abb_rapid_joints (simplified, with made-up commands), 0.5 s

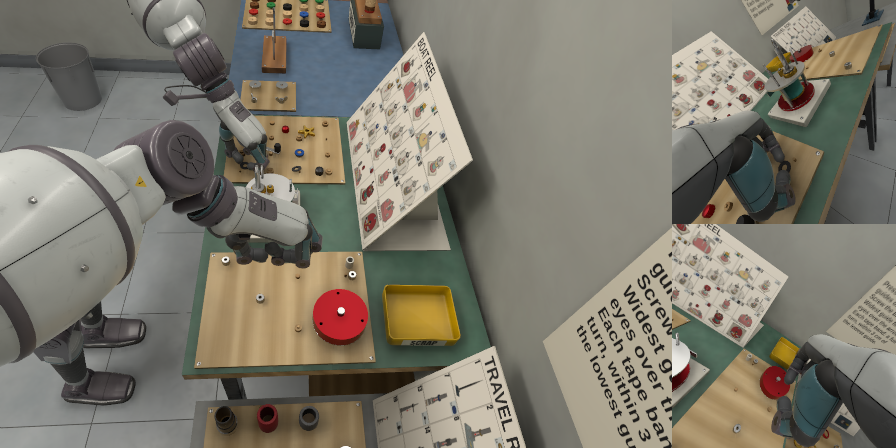R joints 90 60 -103 120 38 -61 77, 623 -235 169, 0 0 -100, 100 -1 0, 12, tips 24 35 133, 26 81 135, 9 54 93. L joints 51 55 -77 114 33 -44 36, 543 153 -1, 0 1 -100, -82 57 1, 6, tips 24 -39 133, 26 -76 135, 9 -55 85. Torso joints 559. Base. Camera 643 -603 728, 11 62 -78, 99 -7 8
T_ROB_R: MoveAbsJ [90.3,60.4,-102.8,119.5,38.1,-61.0,76.8], v10, fine, tool0;
T_ROB_R: g_MoveTo 11.7;
T_ROB_R: Set_thumb [24.3,35.4,133.2];
T_ROB_R: Set_index [25.8,80.6,135.3];
T_ROB_R: Set_middle [8.7,54.4,92.8];
T_ROB_L: MoveAbsJ [51.1,55.3,-76.9,113.5,33.2,-44.2,35.6], v10, fine, tool0;
T_ROB_L: g_MoveTo 6.1;
T_ROB_L: Set_thumb [24.2,-38.8,133.2];
T_ROB_L: Set_index [26.4,-76.1,135.0];
T_ROB_L: Set_middle [8.6,-54.6,84.6];
Set_torso [559.0];
Set_base [0.0,0.0,0.0];

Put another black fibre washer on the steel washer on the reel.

T_ROB_R: MoveAbsJ [90.3,60.4,-102.9,119.5,38.1,-61.0,76.8], v10, fine, tool0;
T_ROB_R: g_MoveTo 12.2;
T_ROB_R: Set_thumb [24.4,35.5,133.2];
T_ROB_R: Set_index [25.7,80.6,135.2];
T_ROB_R: Set_middle [8.7,54.5,92.9];
T_ROB_L: MoveAbsJ [52.2,55.7,-76.3,115.4,34.6,-46.3,35.5], v50, fine, tool0;
T_ROB_L: g_MoveTo 2.6;
T_ROB_L: Set_thumb [24.8,-41.1,132.2];
T_ROB_L: Set_index [26.4,-74.3,134.2];
T_ROB_L: Set_middle [8.6,-54.7,85.0];
